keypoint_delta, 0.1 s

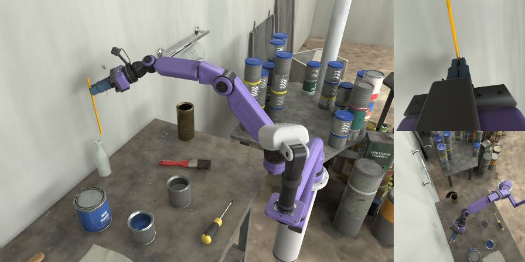R -365 513 976, -92 34 -19, 20 0 -98, 6. Camera 902, -1 58 81, 100 2 0

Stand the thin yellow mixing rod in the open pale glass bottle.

R483520497501498495498498506
